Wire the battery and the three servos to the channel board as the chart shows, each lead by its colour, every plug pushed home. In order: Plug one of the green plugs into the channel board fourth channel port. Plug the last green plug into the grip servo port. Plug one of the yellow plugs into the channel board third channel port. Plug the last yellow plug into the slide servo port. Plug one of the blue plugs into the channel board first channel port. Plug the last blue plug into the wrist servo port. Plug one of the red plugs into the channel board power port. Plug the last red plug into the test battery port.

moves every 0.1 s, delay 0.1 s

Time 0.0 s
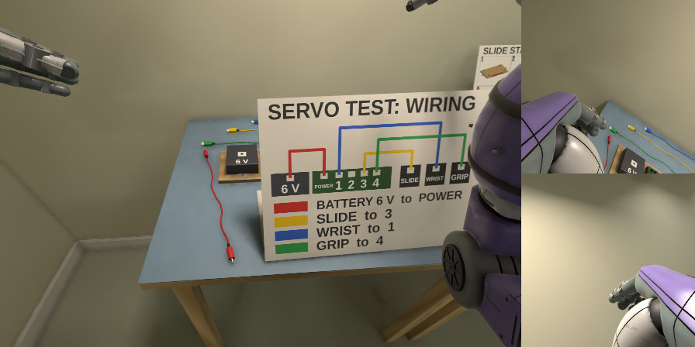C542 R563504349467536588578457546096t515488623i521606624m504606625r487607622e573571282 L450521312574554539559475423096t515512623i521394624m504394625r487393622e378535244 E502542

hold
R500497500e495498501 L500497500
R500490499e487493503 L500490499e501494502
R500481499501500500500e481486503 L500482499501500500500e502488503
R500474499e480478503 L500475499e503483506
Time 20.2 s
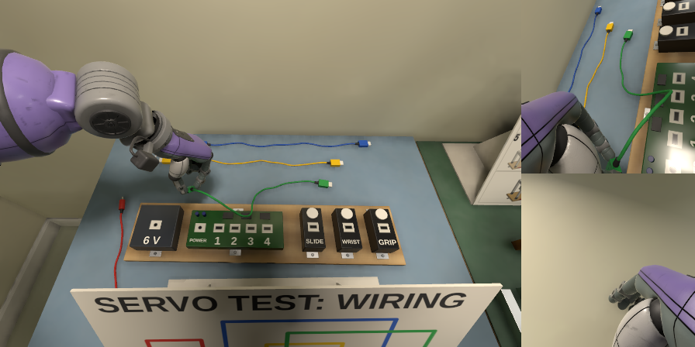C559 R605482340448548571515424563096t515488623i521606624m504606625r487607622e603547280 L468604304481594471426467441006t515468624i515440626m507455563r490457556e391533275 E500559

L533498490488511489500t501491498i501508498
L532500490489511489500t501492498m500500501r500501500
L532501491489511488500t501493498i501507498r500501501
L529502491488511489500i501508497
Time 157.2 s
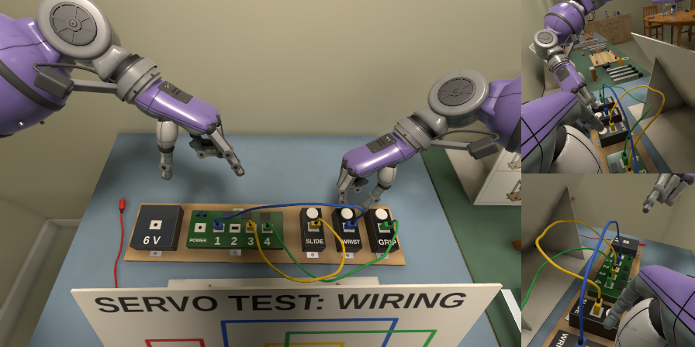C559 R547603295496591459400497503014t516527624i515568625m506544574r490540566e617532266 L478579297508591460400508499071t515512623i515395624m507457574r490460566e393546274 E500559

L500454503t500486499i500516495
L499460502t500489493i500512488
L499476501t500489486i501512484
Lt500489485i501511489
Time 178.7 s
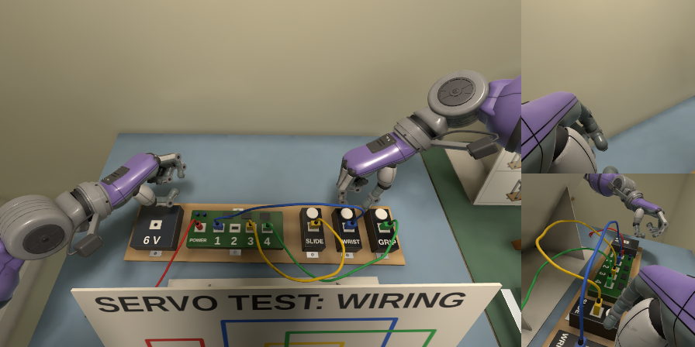C559 R547603295496591459400497503013t516527624i515568625m506544574r490540566e617532267 L461605306553582521471541413010t518471607i518435608m506456574r490460566e385564215 E500559

L500497492514512503500
L497497491513513503500
L497497490512514503500
L497497489511515503500
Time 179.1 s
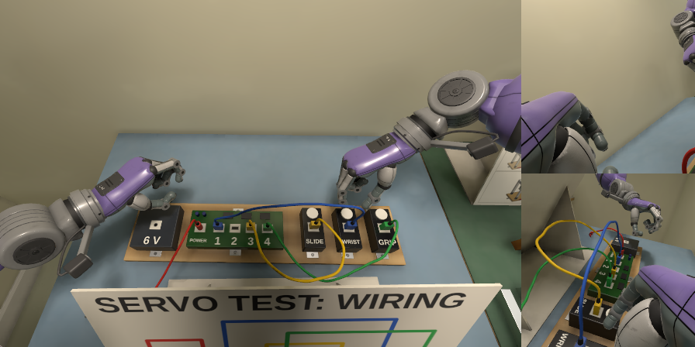C559 R547603295496591459400497503013t516527624i515568625m506544574r490540566e617532266 L460604303554578531454558433010t518471607i518435608m506456574r490460566e377544227 E500559

L497498488510516504500
L495497488509516504500
L493497489509516504500
L492497491509516504500
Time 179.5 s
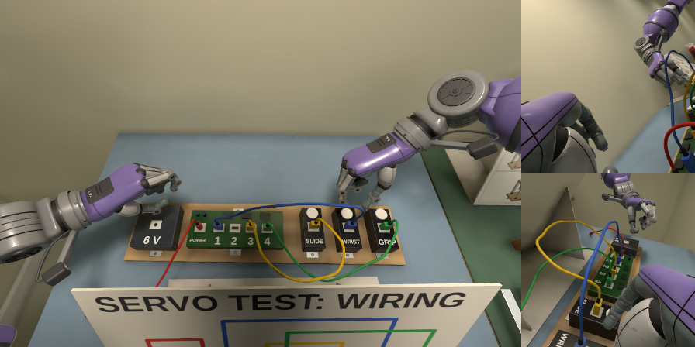C559 R547603295496591459400497503013t516527624i515568625m506544574r490540566e617532267 L459602298556576531438564455010t518471607i518435608m506456574r490460566e375537232 E500559

L489497492508517505500
L486497494507517505500
L483496495506517506500
L480495496506517506500
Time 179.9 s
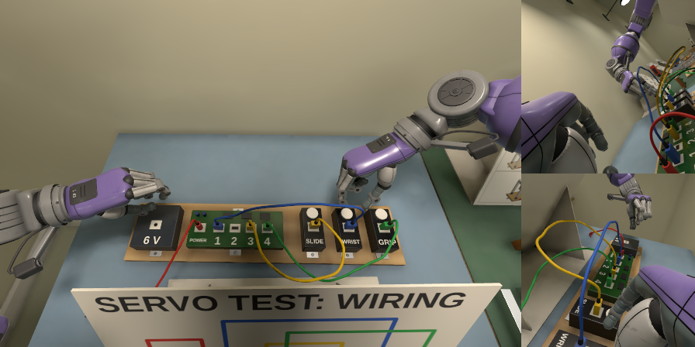C559 R547603295496591459400497503014t516527624i515568625m506544574r490540566e617532266 L454601295558577527426564479010t518471607i518435608m506456574r490460566e375534232 E500559

L476495498505518507500
L472495500504518508500
L468494501502517509500
L465494503501516509500
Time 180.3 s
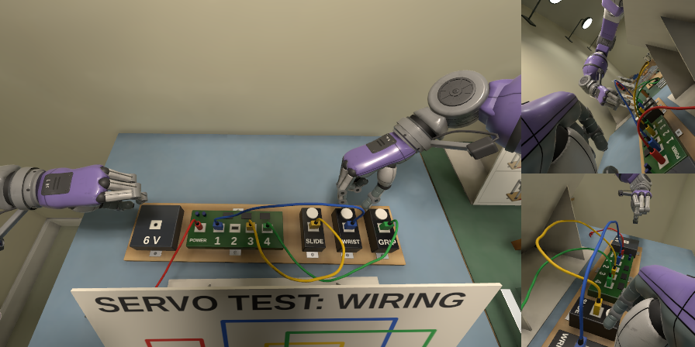C559 R547603295496591459400497503014t516527624i515568625m506544574r490540566e617532267 L446599293557580519418558501010t518471607i518435608m506456574r490460566e375532233 E500559

L461493505500517510500
L462494504499516511500
L463495503499516511500
L467496501499516511500
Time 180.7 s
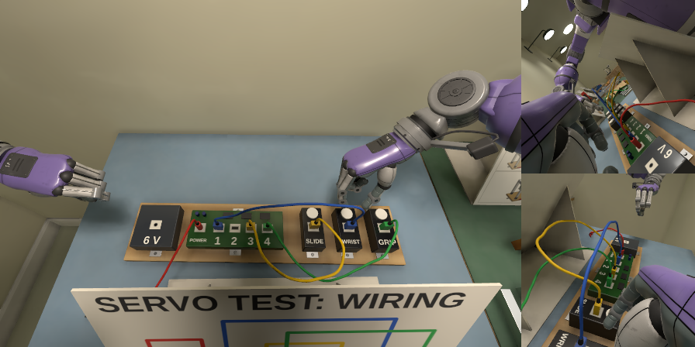C559 R547603295496591459400497503013t516527624i515568625m506544574r490540566e617532266 L428596294547588507414544524010t518471607i518435608m506456574r490460566e375535235 E500559

L472497498499516511500
L478499494499516511500
L483501490499517511500
L489502486499517510500
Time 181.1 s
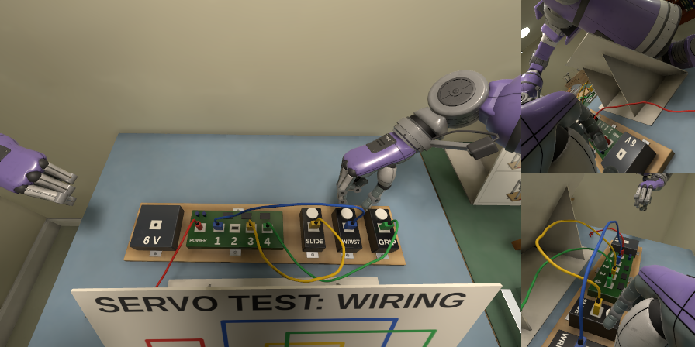C559 R547603295496591459400497503013t516527624i515568625m506544574r490540566e617532266 L415596292533594496415531543010t518471607i518435608m506456574r490460566e377539239 E500559

L493503484500517510500
L497505481500517510500
L501506478499516510500
L506508474499516510500
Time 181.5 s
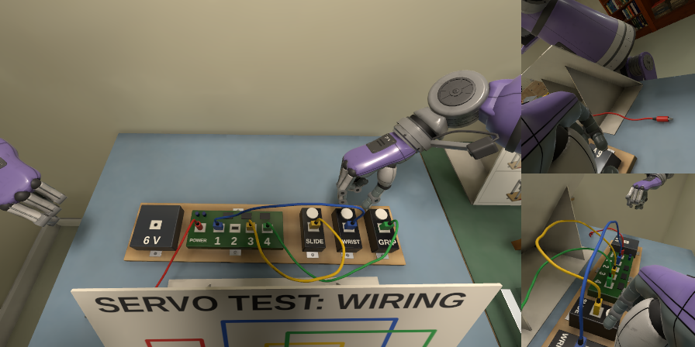C559 R547603295496591459400497503013t516527624i515568625m506544574r490540566e617532266 L411597286517598490425519563010t518471607i518435608m506456574r490460566e377539240 E500559

L509509472499516509500
L510508474500515508500
L510508475500513507500
L510507479500511506500
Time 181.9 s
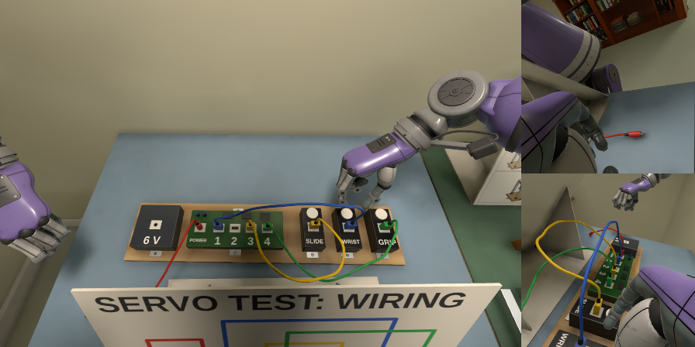C559 R547603295496591459400497503013t516527624i515568625m506544574r490540566e617532267 L413601275500599487439510578010t518471607i518435608m506456574r490460566e376537238 E500559

L509506483499508505500
L505503490499505503500
hold
L500500500
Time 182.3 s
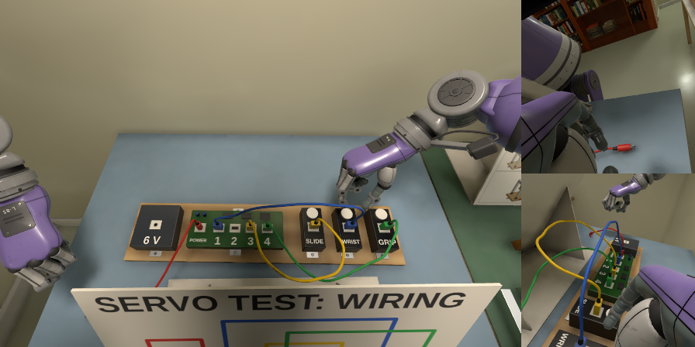C559 R547603295496591459400497503013t516527624i515568625m506544574r490540566e617532267 L416603268491599487448506585010t518471607i518435608m506456574r490460566e376537237 E500559

hold
L501501499500501500500
L505506492500504502500
L510511483501508504500
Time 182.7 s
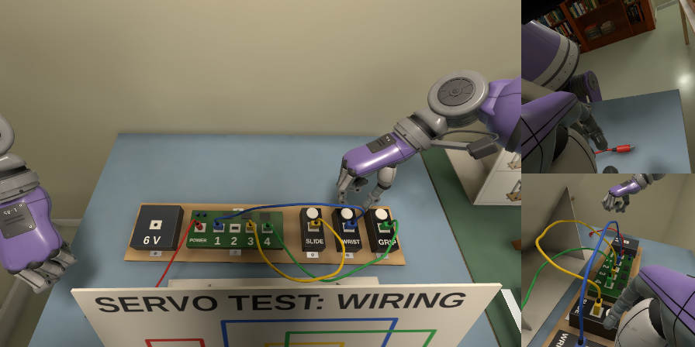C559 R547603295496591459400497503014t516527624i515568625m506544574r490540566e617532266 L416603267491599487450506586010t518471607i518435608m506456574r490460566e376537237 E500559

L514515477501512505500
L515518473500514506500
L515521473500514506500
L515523475500513506500
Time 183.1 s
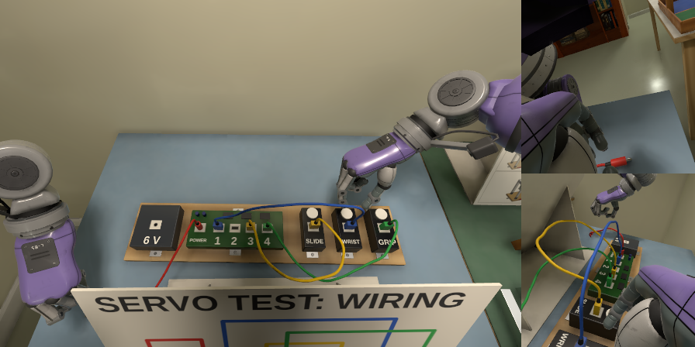C559 R547603295496591459400497503014t516527624i515568625m506544574r490540566e617532267 L422610257481598491465502594010t518471607i518435608m506456574r490460566e377542238 E500559

L512524480500510505500
L508525486500507503500
L504523493500504502500
L501520497
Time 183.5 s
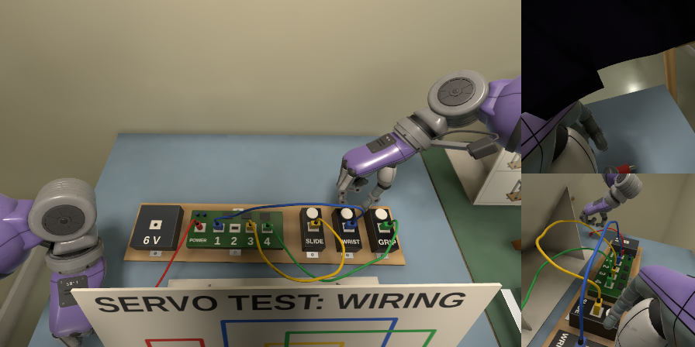C559 R547603295496591459400497503013t516527624i515568625m506544574r490540566e617532267 L426621250474596494478500598010t518471607i518435608m506456574r490460566e380553238 E500559

L500517499
L500515500
L500512500
L500509500
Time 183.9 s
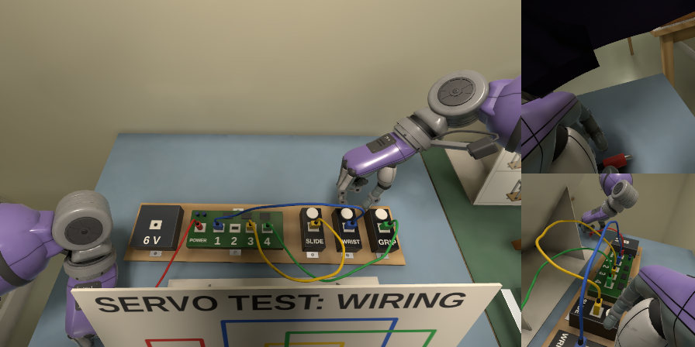C559 R547603295496591459400497503013t516527624i515568625m506544574r490540566e617532266 L426628249473596494479500598010t518471607i518435608m506456574r490460566e382558238 E500559

L500505500
L500503500
hold
hold
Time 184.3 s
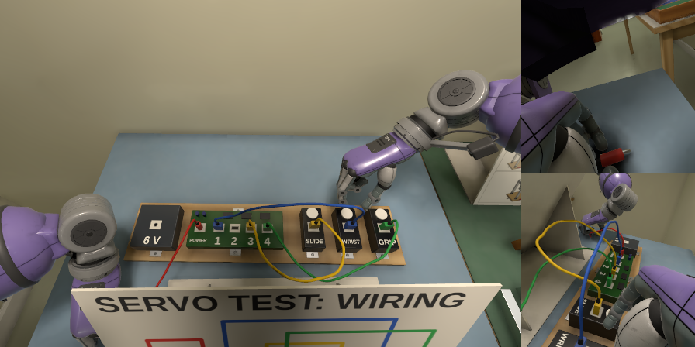C559 R547603295496591459400497503013t516527624i515568625m506544574r490540566e617532266 L426630249473596494479500598010t518471607i518435608m506456574r490460566e383559238 E500559

hold
Lt500495500i501505500
hold
Li500505500
Li500505500
Lt500499500i500505500
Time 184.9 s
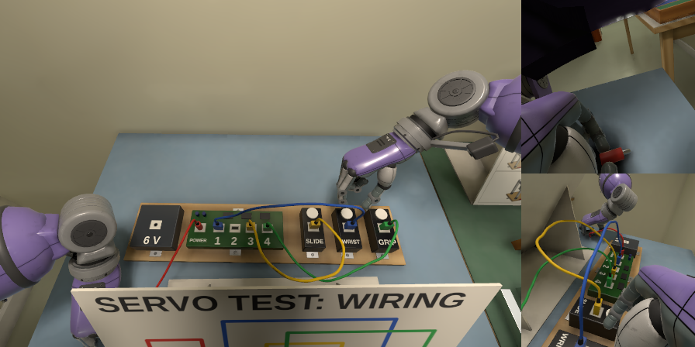C559 R547603295496591459400497503013t516527624i515568625m506544574r490540566e617532266 L426630249473596494479500598004t518466607i518440608m506456574r490460566e383559238 E500559

Lt500502500i500501500
Lt500499498i500502498m500500499r500500499
Lt500496497i501505497m500500497r500500497
Lt500493496i501506496
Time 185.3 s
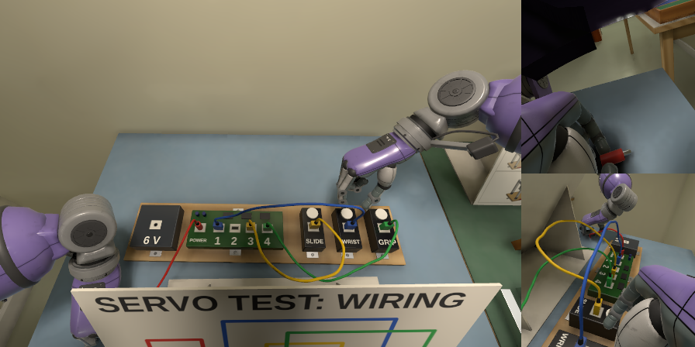C559 R547603295496591459400497503013t516527624i515568625m506544574r490540566e617532266 L426630249473596494479500598003t518467607i518442608m506456574r490460566e383559238 E500559

Lt501493497i502508497m500500497r500500497
L500499500t501493497i501507497m500500497r500500497
L500496500m500500497
L500492500m500500497r500500497
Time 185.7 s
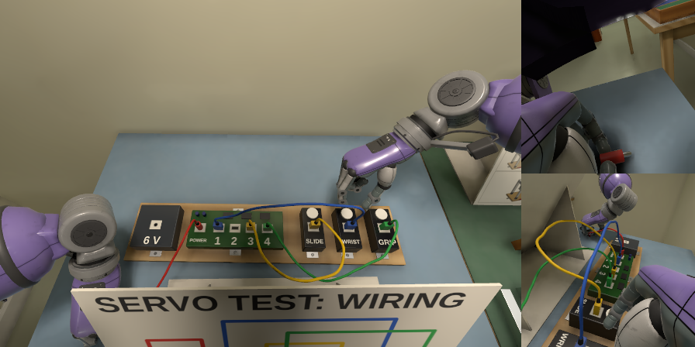C559 R547603295496591459400497503013t516527624i515568625m506544574r490540566e617532266 L426630249473596494479500598001t518466606i519444607m507456570r490460562e383559238 E500559

L500490500m500500497
L500488500m500500497r500499497
L500486500
L500487501m500499497r500499498
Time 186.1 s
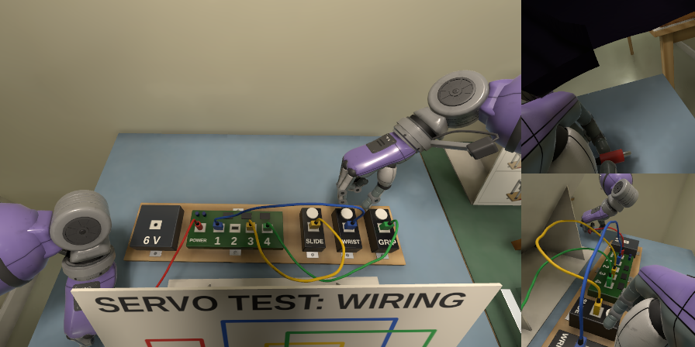C559 R547603295496591459400497503013t516527624i515568625m506544574r490540566e617532266 L426626249473596494479500598001t518466606i519444607m507456566r490459559e382557238 E500559

L500488500
L500491500
Lr500499499
hold
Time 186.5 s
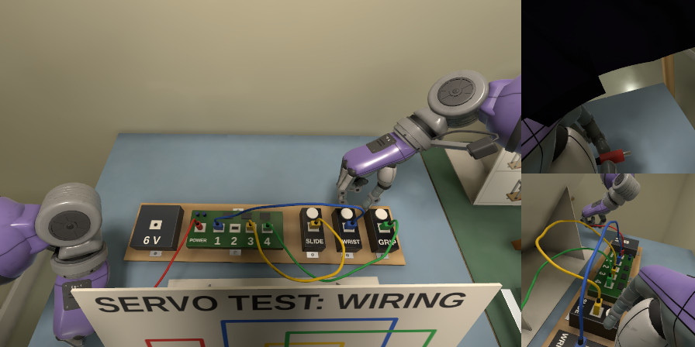C559 R547603295496591459400497503013t516527624i515568625m506544574r490540566e617532266 L426621249473596494479500598001t518466606i519444607m507455563r490458557e381554238 E500559

hold
L501495502502499496500
L501489503503498491500
L501486506504498487500
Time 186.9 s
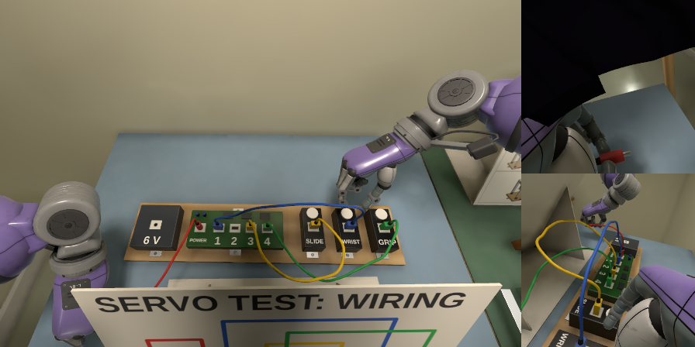C559 R547603295496591459400497503014t516527624i515568625m506544574r490540566e617532266 L426620250475597495478499598001t518466606i519444607m507455563r490457556e380553238 E500559

L503487508505498485500
L505487512506497483500
L506487515507497483500
L507487517507497483500
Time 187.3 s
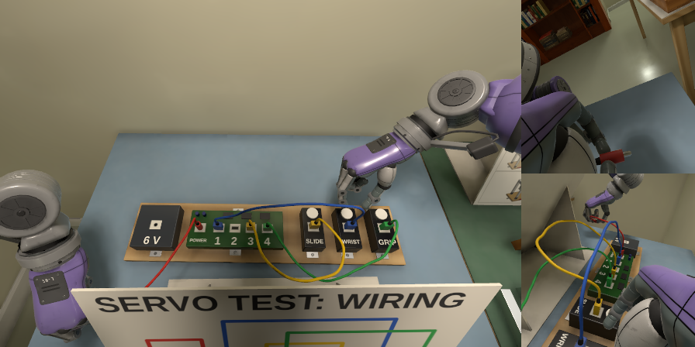C559 R547603295496591459400497503013t516527624i515568625m506544574r490540566e617532266 L428614253496600501474497597001t518466606i519444607m507455563r490457556e376539235 E500559

L509487519507497482500
L510487521506496482500
L510488523506496482500
L511490523507497483500
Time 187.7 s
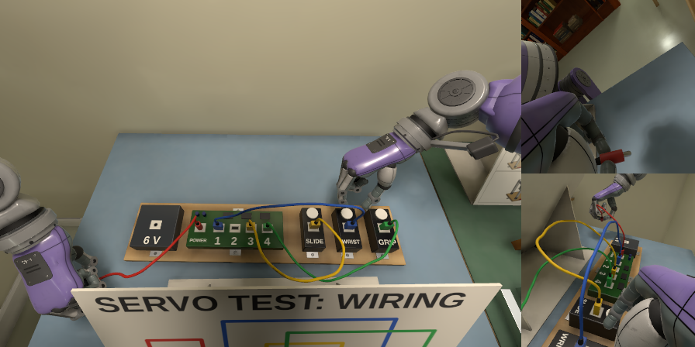C559 R547603295496591459400497503013t516527624i515568625m506544574r490540566e617532267 L433609262520597511469495595001t518466606i519444607m507455563r490457556e375528233 E500559

L511491523507497483500
L512492523507497483500
L511494523507497483500
L512496522507497482500
